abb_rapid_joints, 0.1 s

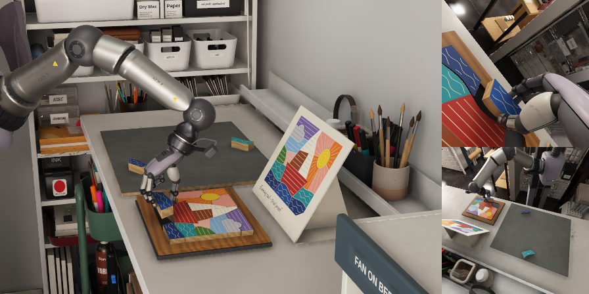R joints 147 39 -44 72 -19 -87 147, 263 -552 64, 7 1 -100, -95 30 -6, 25, tips 12 21 104, 19 59 105, 5 58 105, -8 36 47. Torso joints 770. Base. Camera -482 -1798 675, 55 77 -32, 81 -59 0
MoveAbsJ [147.0,39.4,-43.5,72.3,-19.3,-86.6,147.2], vmax, fine, tool0;
g_MoveTo 25.2;
Set_thumb [12.3,20.7,104.5];
Set_index [19.5,58.5,105.2];
Set_middle [5.2,58.5,105.0];
Set_ring [-8.2,35.6,47.1];
Set_torso [770.2];
Set_base [0.0,0.0,0.0];

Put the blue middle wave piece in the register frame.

MoveAbsJ [146.3,40.5,-43.8,70.5,-18.8,-87.3,147.5], vmax, fine, tool0;
g_MoveTo 10.2;
Set_thumb [13.3,31.7,102.1];
Set_index [18.7,51.8,103.6];
Set_middle [5.1,53.7,103.5];
Set_ring [-8.1,34.9,47.9];
Set_base [0.0,0.1,0.0];
